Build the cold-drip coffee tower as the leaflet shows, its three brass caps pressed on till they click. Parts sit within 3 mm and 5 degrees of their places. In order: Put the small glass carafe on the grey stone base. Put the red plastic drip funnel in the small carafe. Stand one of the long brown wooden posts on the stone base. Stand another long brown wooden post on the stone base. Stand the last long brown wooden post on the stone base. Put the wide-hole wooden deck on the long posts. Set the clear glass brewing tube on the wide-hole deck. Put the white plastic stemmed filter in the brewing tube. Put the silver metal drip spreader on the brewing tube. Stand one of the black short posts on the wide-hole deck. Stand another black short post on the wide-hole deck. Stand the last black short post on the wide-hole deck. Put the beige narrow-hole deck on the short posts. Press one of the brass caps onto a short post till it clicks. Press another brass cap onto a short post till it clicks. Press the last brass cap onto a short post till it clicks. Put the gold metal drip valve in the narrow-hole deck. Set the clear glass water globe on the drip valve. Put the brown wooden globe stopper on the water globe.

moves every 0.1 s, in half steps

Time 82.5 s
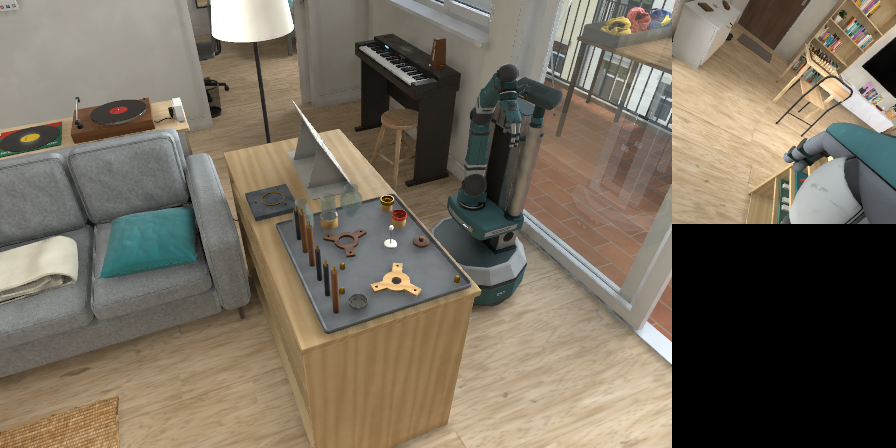C538 R660721658500600500499500400096t515488623i521606624m504606625e656737743

hold
R500498500
R500494500e500494500
R500486500e500486500
R500480500e500478503
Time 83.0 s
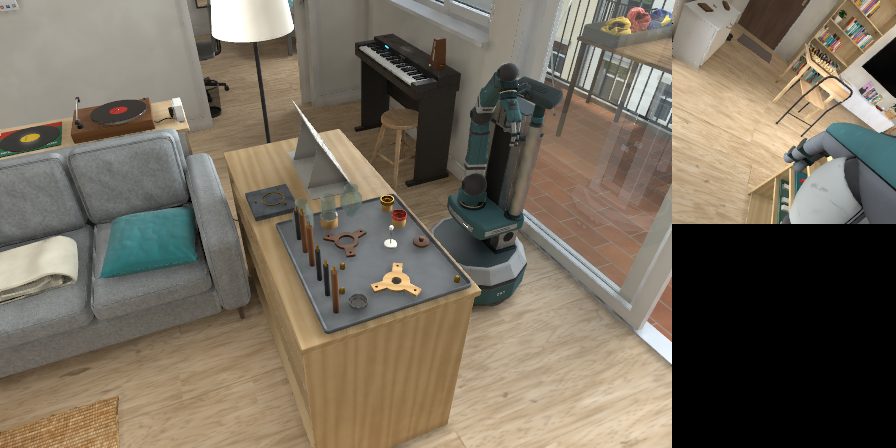C538 R660719658500600500499500400096t515488623i521606624m504606625e656736743

R500474500e501472502
R500466500e501466502
R500460500e500460500
R500454500e500456497
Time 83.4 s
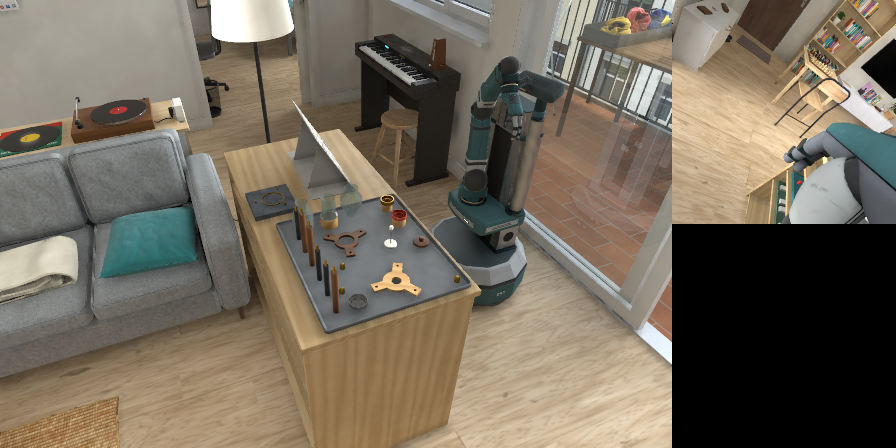C538 R660712658500600500499500400096t515488623i521606624m504606625e656729743

R500448500e500454493
R500446500e500454490
R500450500e500456493
R500456500e499458498
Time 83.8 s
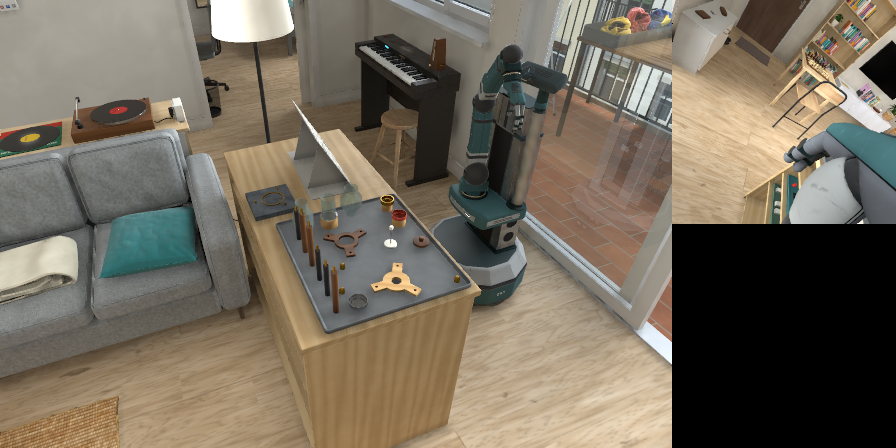C538 R660702658500600500499500400096t515488623i521606624m504606625e656720742

R498458501e501458502
R498458501e501458502
R500460500e500458503
R500458500e500458503
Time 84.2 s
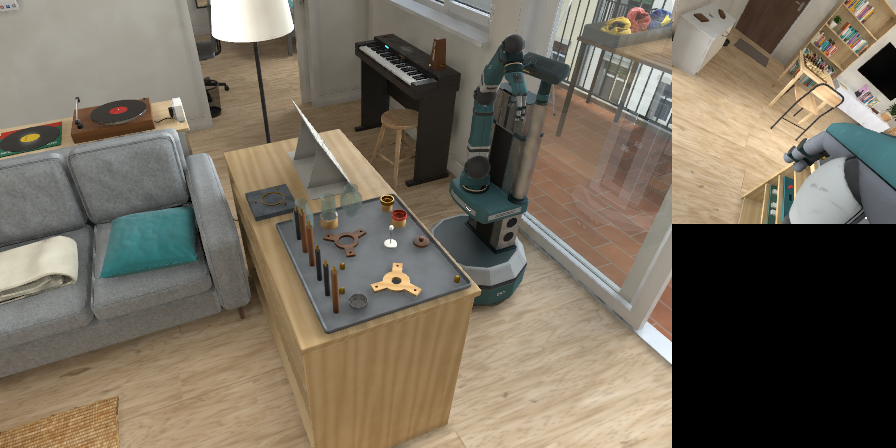C538 R660693658500600500499500400096t515488623i521606624m504606625e656711742

R500454500e500456500
R500456500e501456502
R500456500e500456500
R501458502e500458503
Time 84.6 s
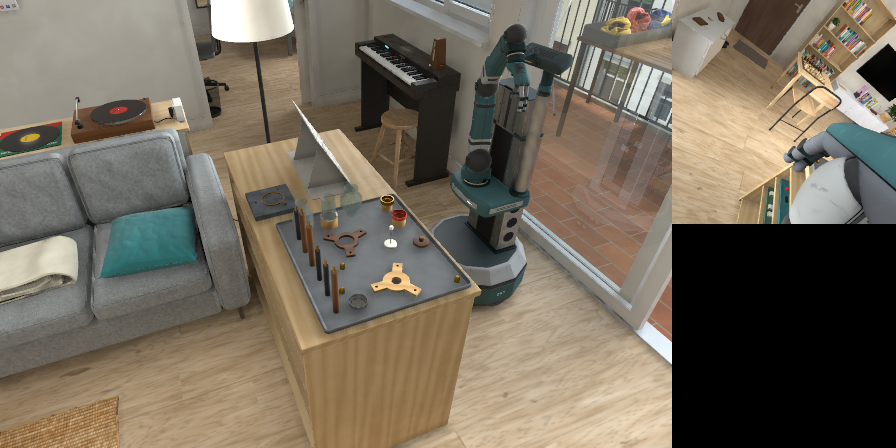C538 R660684658500600500499500400096t515488623i521606624m504606625e656702742

R500458500e500458503
R500456500e500456500
R500456500e500456500
R500458500e500456500
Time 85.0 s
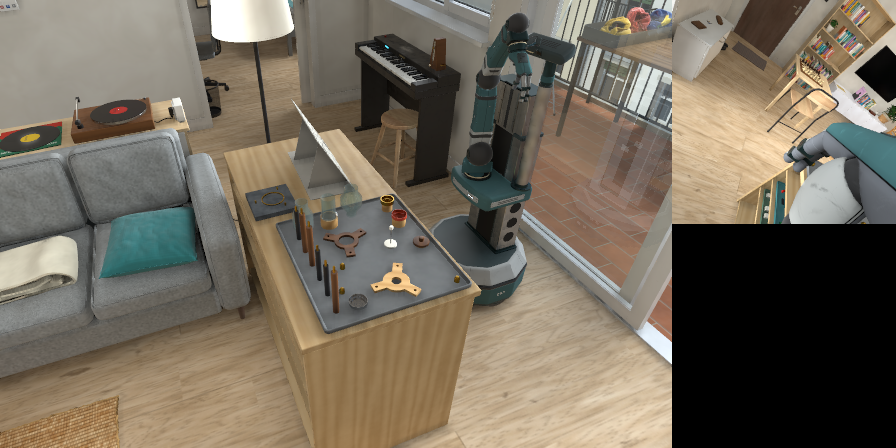C538 R660675658500600500499500400096t515488623i521606624m504606625e656693742

R500454500e499456498
R500454500e500456500
R500456500e500456503
R498456501e500456500
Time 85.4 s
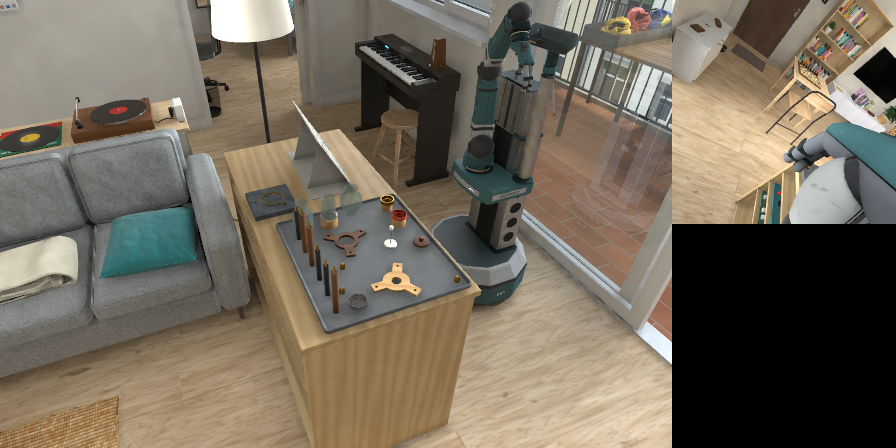C538 R660666658500600500499500400096t515488623i521606624m504606625e656684742

R500456500e500456500
R500458500e500456503
R500456500e501456502
R500454500e500456497
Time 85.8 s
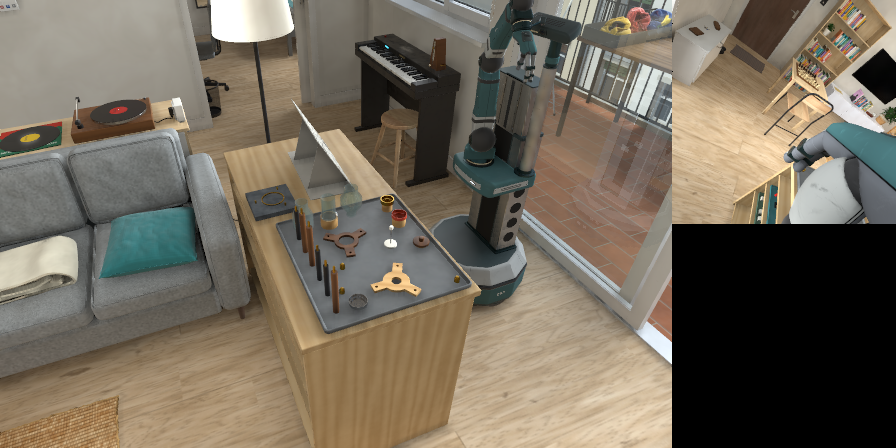C538 R660657658500600500499500400096t515488623i521606624m504606625e656674742

R500456500e500456500
R500456500e501456502
R500456503e501456502
R500456500e500456500
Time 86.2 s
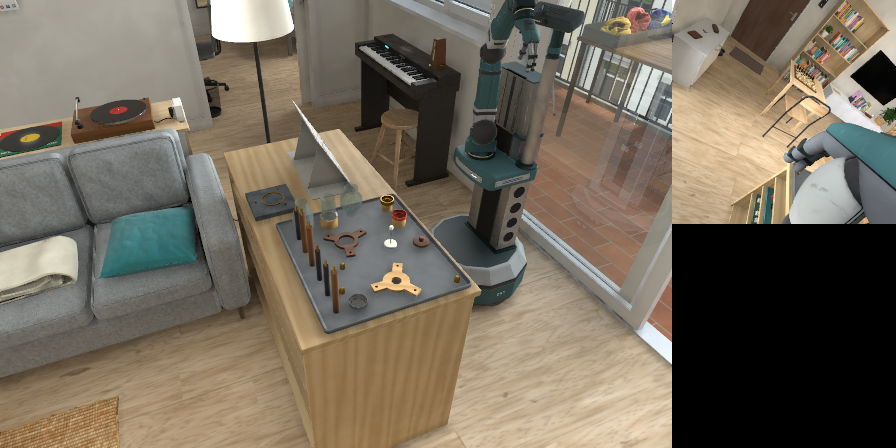C538 R660647658500600500499500400096t515488623i521606624m504606625e656665742

R500458500e501456502
R500456500e500456500
R500454500e499456498
R500456500e500456500
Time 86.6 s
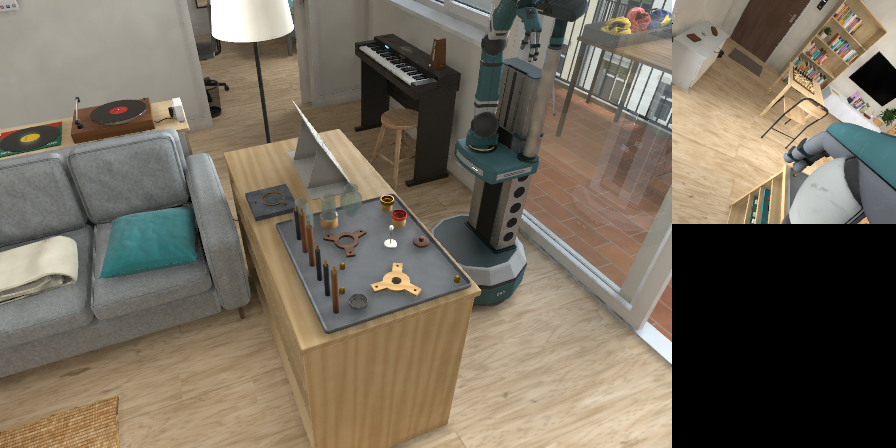C538 R660638658500600500499500400096t515488623i521606624m504606625e656656742

R500456500e500456500
R500456500e500458500
R500456500e500458500
R500458500e500458503
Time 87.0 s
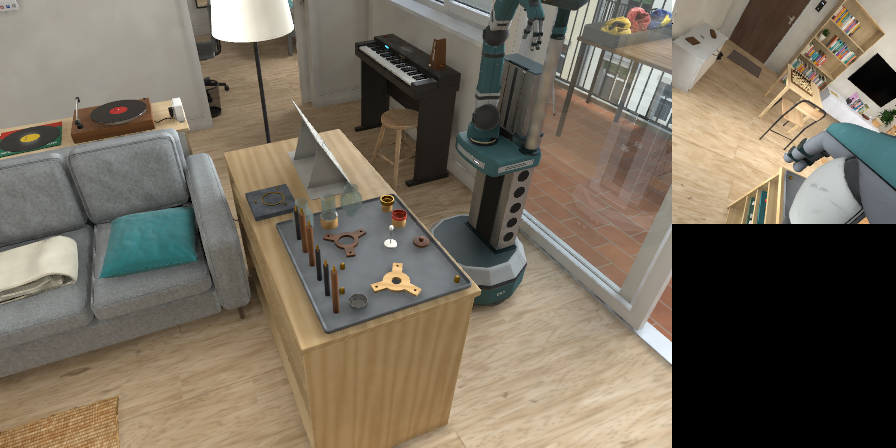C538 R660629658500600500499500400096t515488623i521606624m504606625e656647742

R498462501e500458507
R500468500e500458510
R500474500e500466510
R500480500e501476504
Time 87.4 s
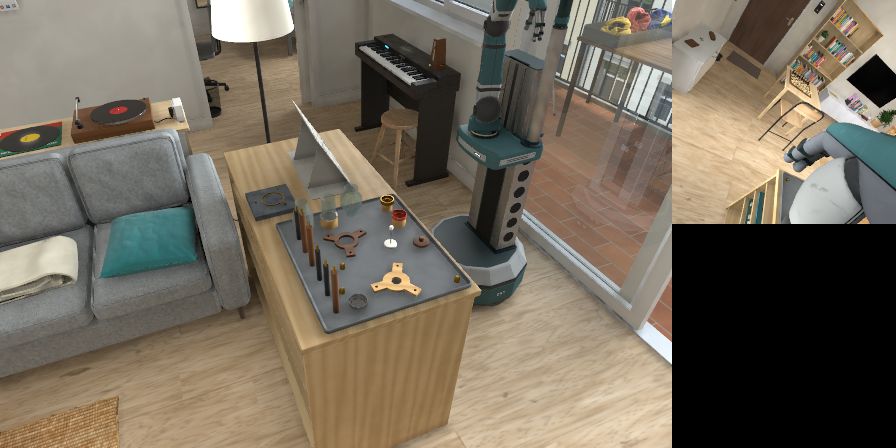C538 R660622658500600500499500400096t515488623i521606624m504606625e656639743

R500486500
R500492500
hold
hold
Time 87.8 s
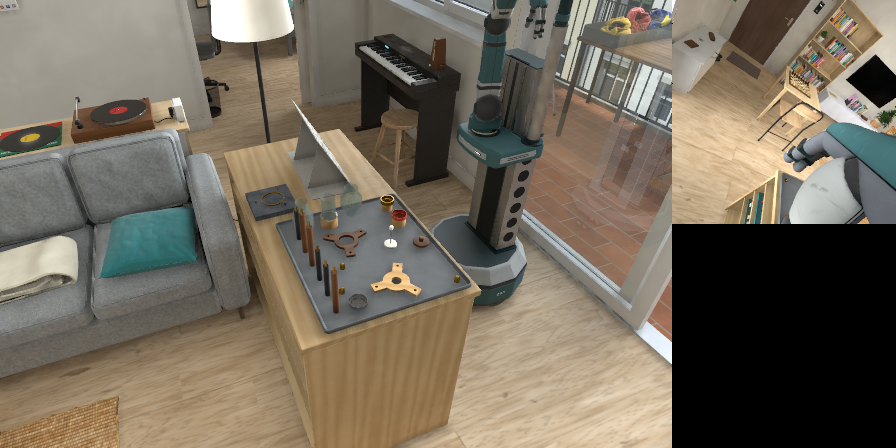C538 R660621658500600500499500400096t515488623i521606624m504606625e656638743

hold
R496500498
R487502495500502503500
R473504489500506503500
R458508485499508506500
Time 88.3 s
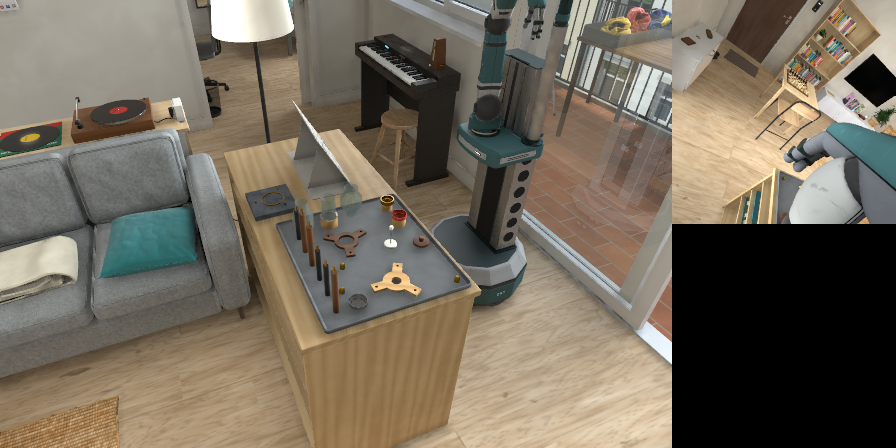C538 R657621657499600500497500400096t515488623i521606624m504606625e657638743

R442510480500512507500
R425512479500514510500
R409516481501516512500
R390518486502518513500
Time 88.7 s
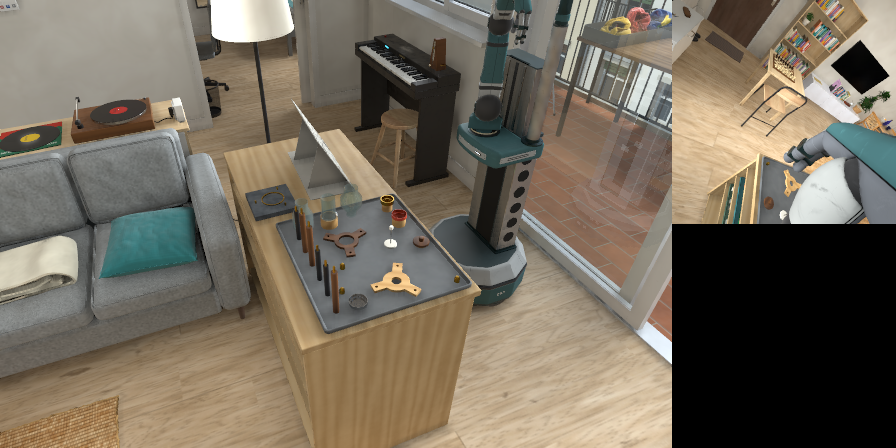C538 R643624652493600501488500401096t515488623i521606624m504606625e659637740

R375520495503520515500
R360524505503522518500
R348526520505524518500
R341526538507526517500
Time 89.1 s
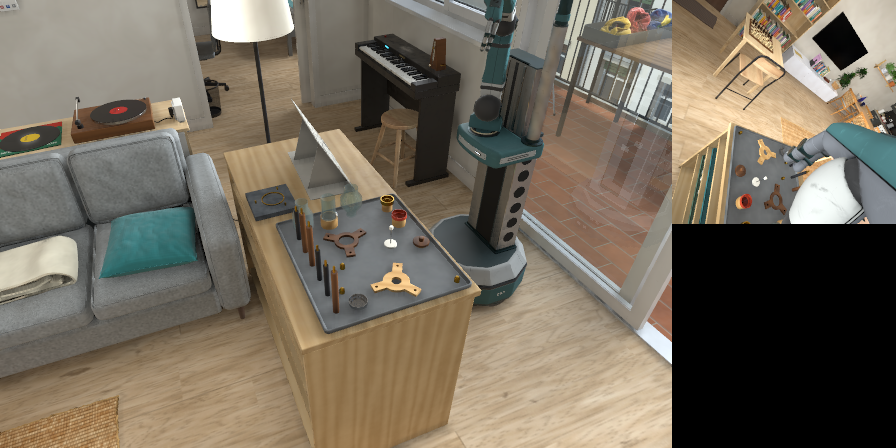C538 R617629653483598505473500404096t515488623i521606624m504606625e662637736

R337528553508526519500
R336530573510526518500
R341530594513528518500
R350530610514526517500
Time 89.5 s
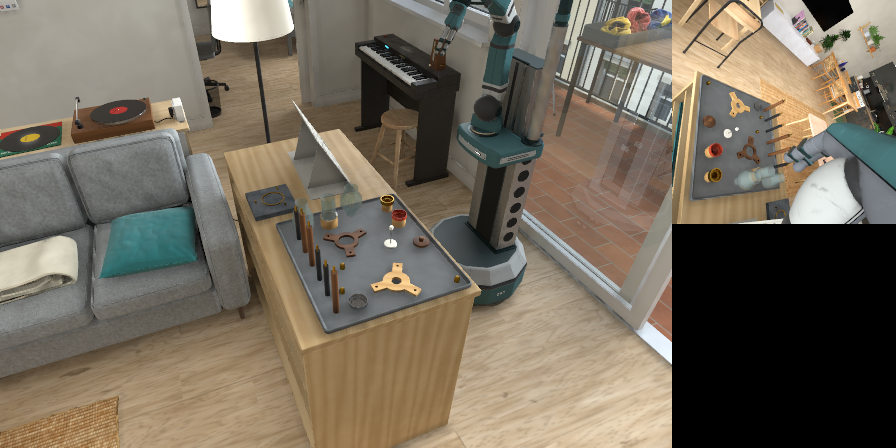C538 R585635665475596516455503411096t515488623i521606624m504606625e662636731

R363530622515526514500
R381528630515524514500
R396526634515524511500
R412524632516522509500
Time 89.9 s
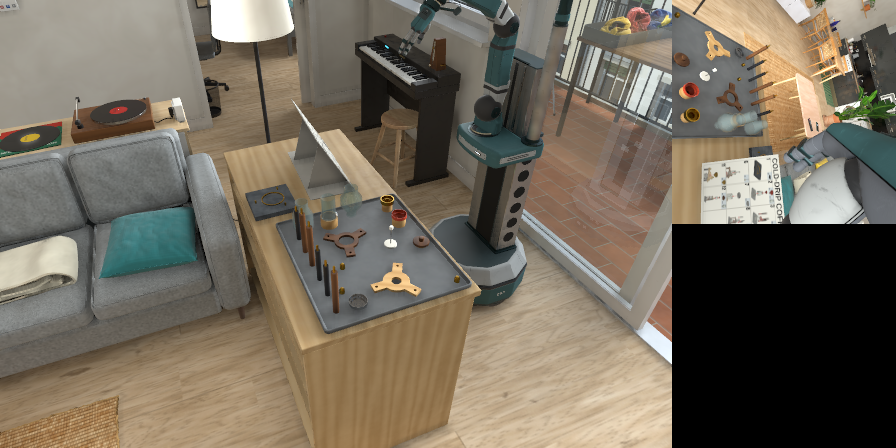C538 R561641689472591529440507420096t515488623i521606624m504606625e661636728

R427522626515520507500
R443520618512516506500
R459516602512514506500
R470512582509510503500
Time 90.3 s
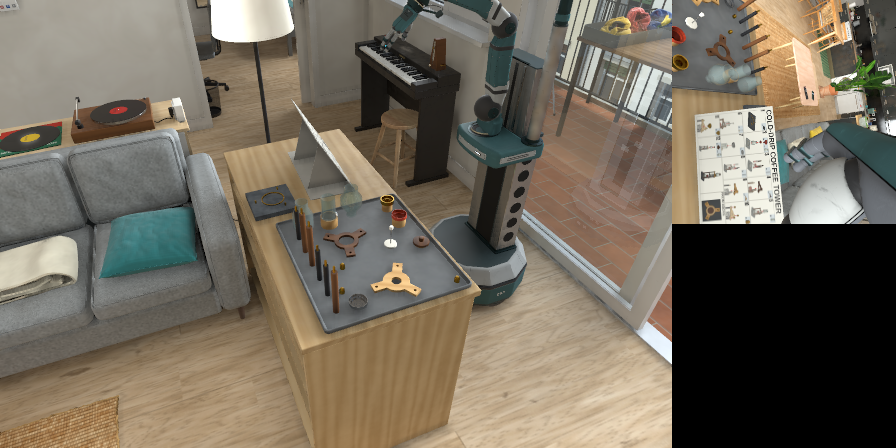C538 R550645712473588540431511429096t515488623i521606624m504606625e659636727

R480508563507508503500
R489504540
R496500522503502500500
hold
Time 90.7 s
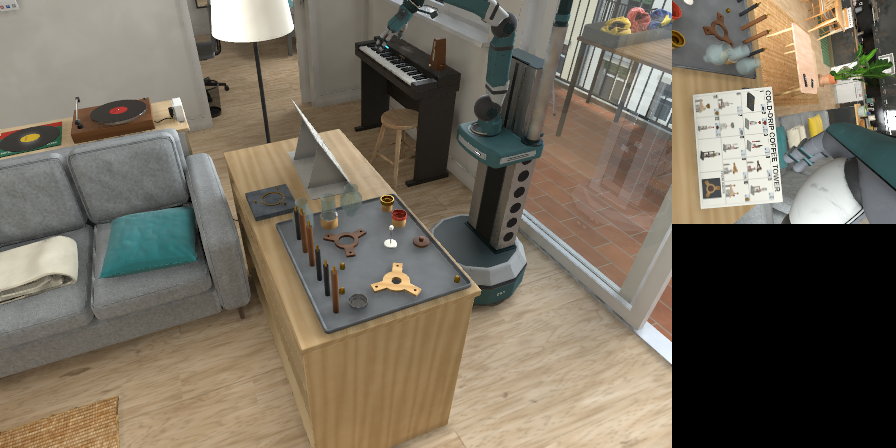C538 R547646720474586544428512432096t515488623i521606624m504606625e658636727

hold
R501500502
hold
R500500500 B501500503
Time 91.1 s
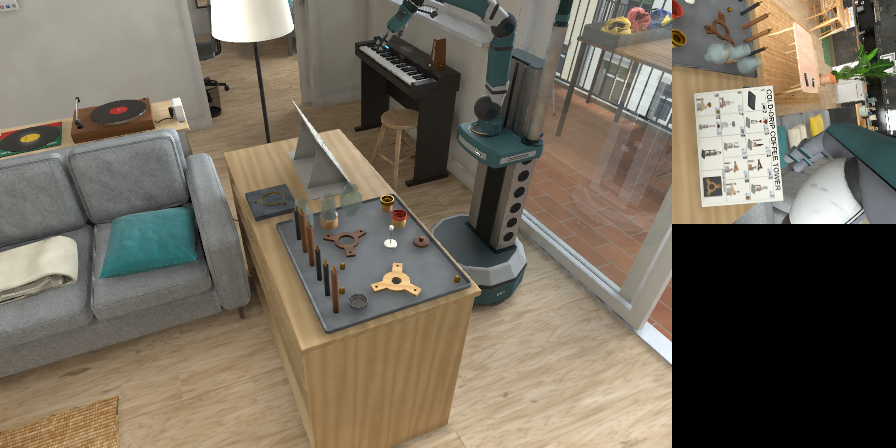C538 R547646721474586544428513432096t515488623i521606624m504606625e658636727

B501500509
B503500517
B504500524
B505500531
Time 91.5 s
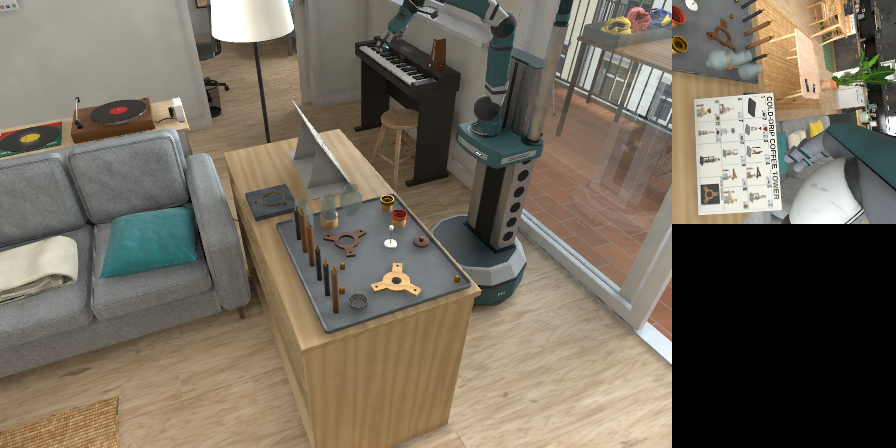C538 R547646715472586543431513429096t515488623i521606624m504606625e657636726

R499500498 B506500537
B508500544
B509500550
B509501557
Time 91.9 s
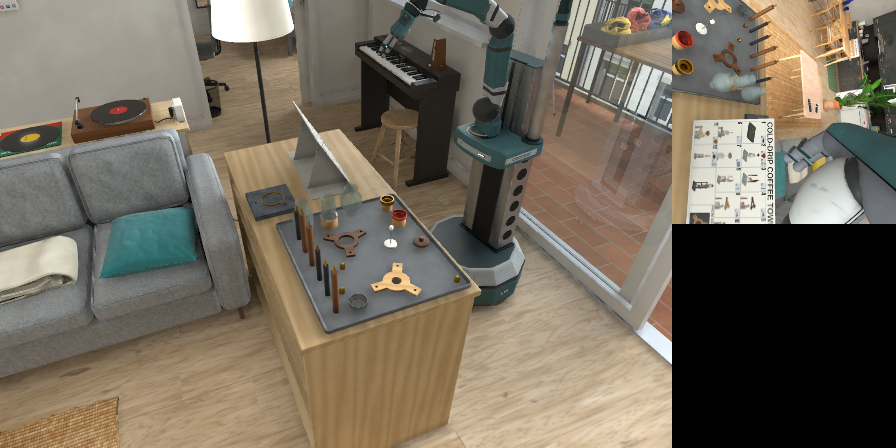C538 R547646699467586539440513421096t515488623i521606624m504606625e655636723

B510501562
R502500499 B511501567
B512501570
B513501575
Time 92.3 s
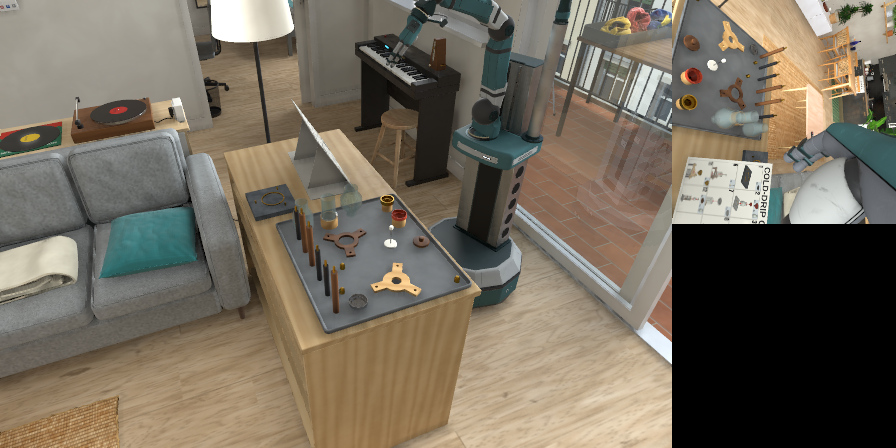C538 R551646674460586532456513411096t515488623i521606624m504606625e653636718

B514501579
B514501582
B514501585
B515501587
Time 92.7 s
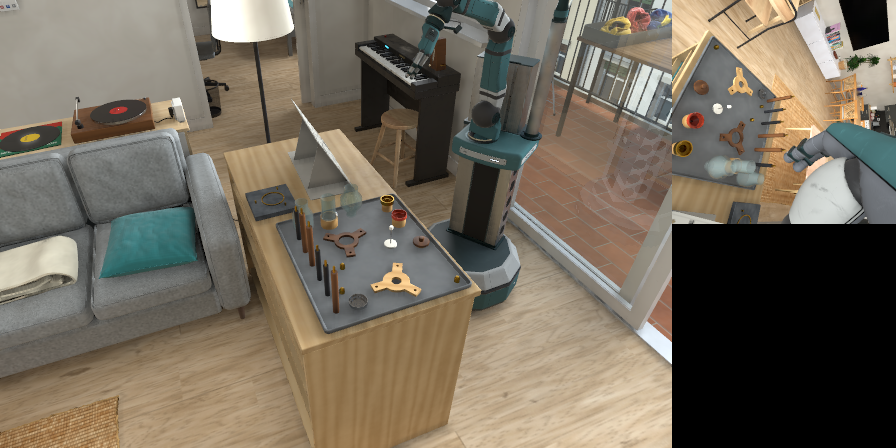C538 R563646645454586522478513403096t515488623i521606624m504606625e652636712

B515501588
B515501589
R502500499 B515501589
B515501589
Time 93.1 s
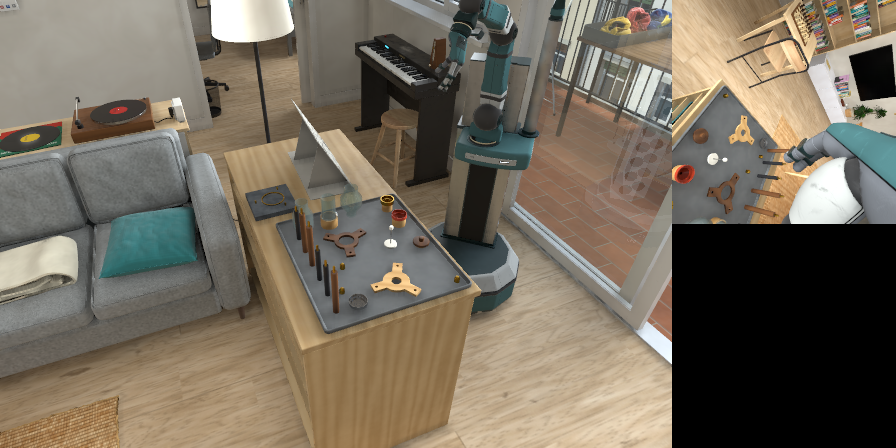C538 R582646618450586510503513401096t515488623i521606624m504606625e652636705

B515501589
B515501586
B514501584
B514501581
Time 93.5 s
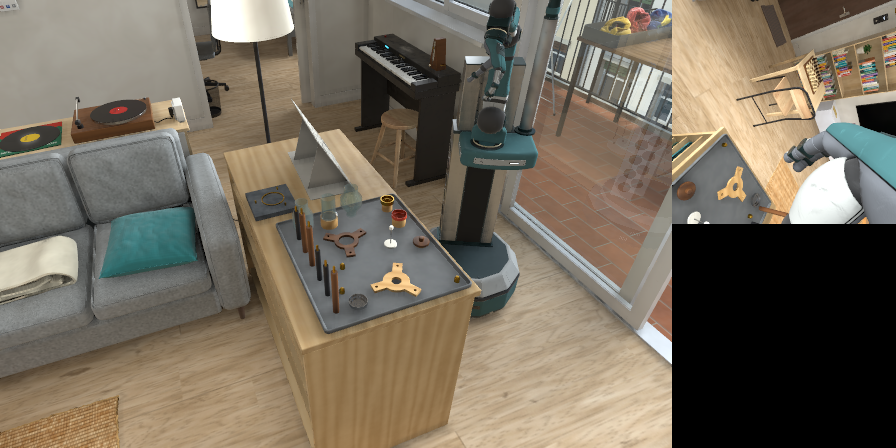C538 R608646597449586497527513405096t515488623i521606624m504606625e653636698

B513501579
B513501574
B512501570
B511501565
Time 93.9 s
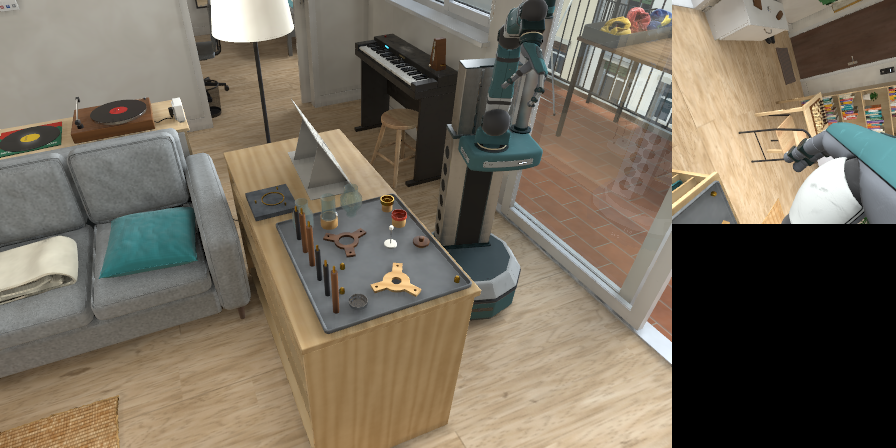C538 R634646584451586486547513413096t515488623i521606624m504606625e656636693

R500500500 B510501560
B509501554
B508501548
B507501542
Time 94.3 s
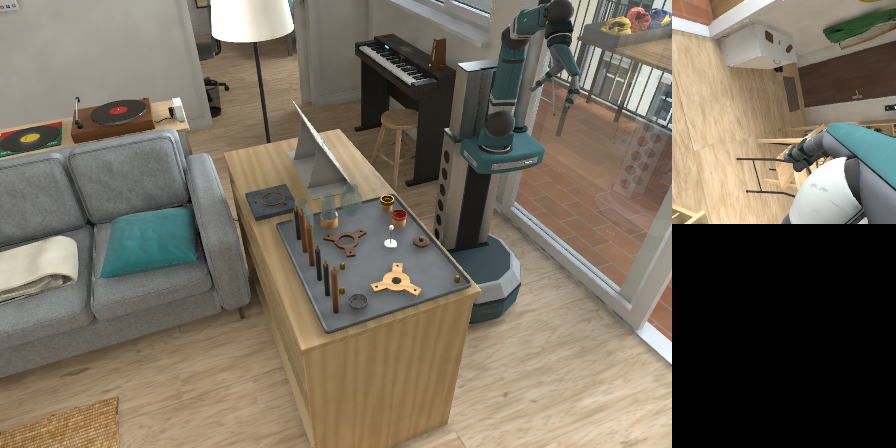C538 R654646579454586478561513422096t515488623i521606624m504606625e659636690

R498498501 B506501535
B505501528
B504501521
B503500515
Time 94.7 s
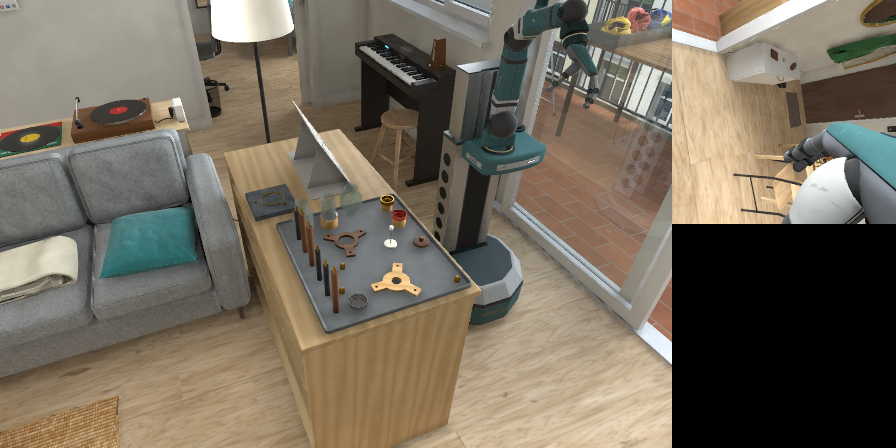C538 R666646577456586474567513427096t515488623i521606624m504606625e661636688

R499500498
B502500502
R498500501 B507500500
B515500500
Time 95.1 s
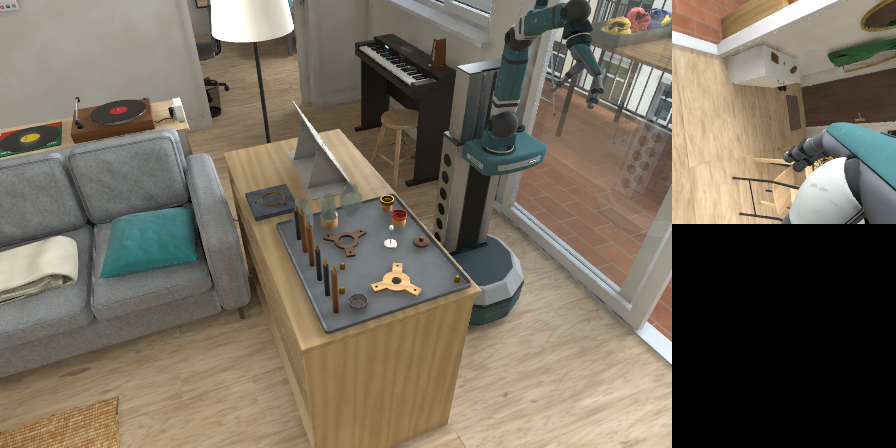C538 R667646576456586474568513428096t515488623i521606624m504606625e662636687

B522500499
B529500498
B536500497
B543500497
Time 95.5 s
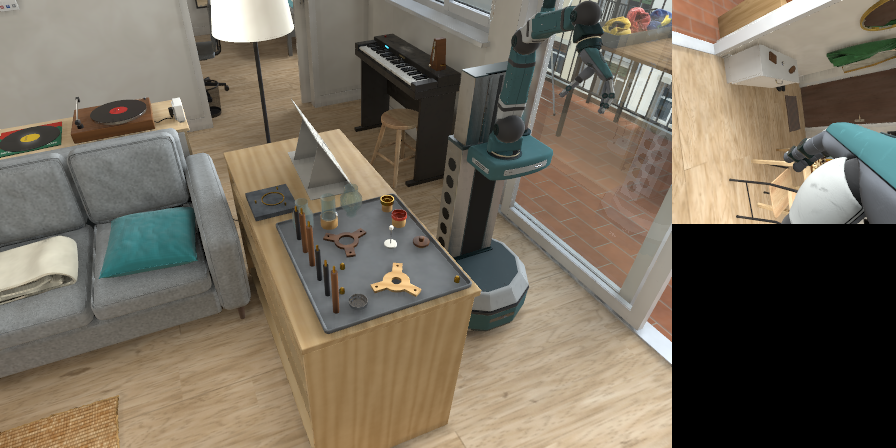C538 R672646566456586474568513428096t515488623i521606624m504606625e666636676

B549500498
B554500498
B559500498
B563500498
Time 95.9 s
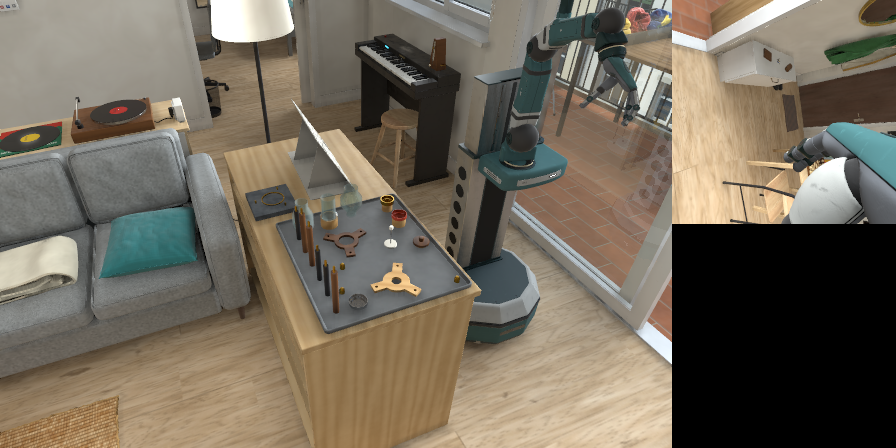C538 R679646545456586474568513428096t515488623i521606624m504606625e673636656

B567500499
B571500499
B574500499
B575500499
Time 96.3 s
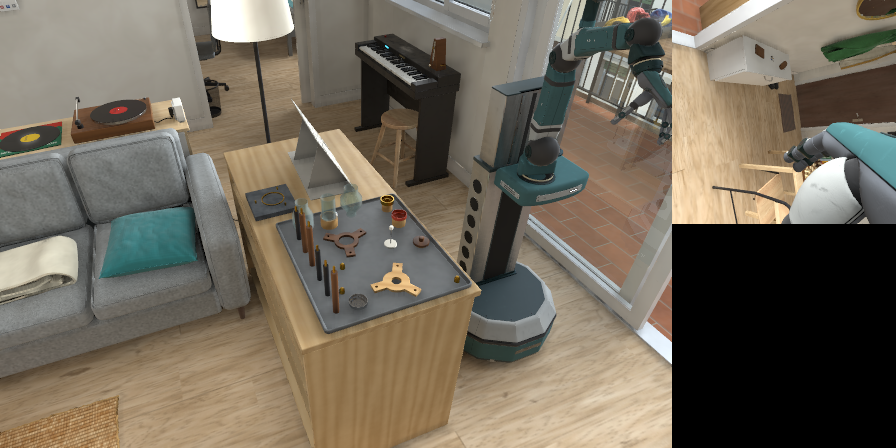C538 R689646518456586474568513427096t515488623i521606624m504606625e683636629

B576500499
B576500499
B576500498
B576500498
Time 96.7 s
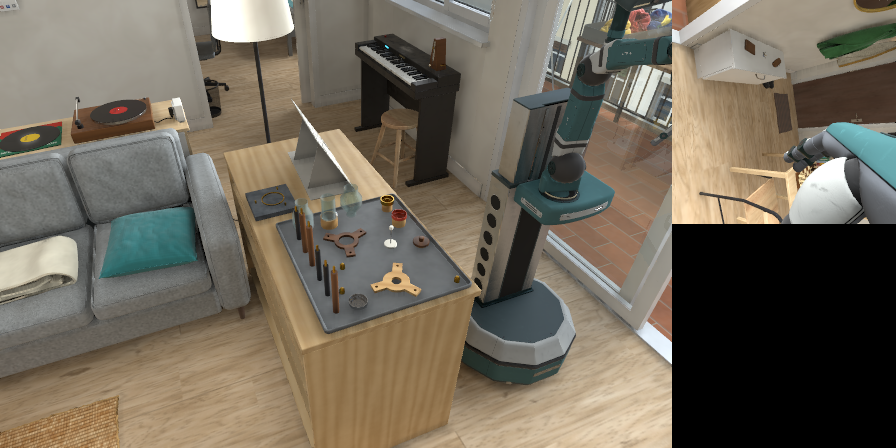C538 R699646489456586474567513427096t515488623i521606624m504606625e694636599

B573500499
B571500499
B568500499
B565500499
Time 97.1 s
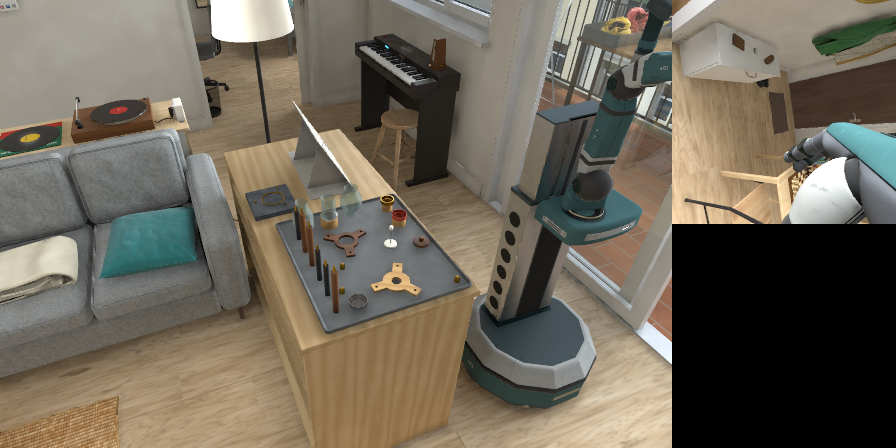C538 R709646461456586474567513427096t515488623i521606624m504606625e704636572

B560500499
B555500499
B549500499
B543500499
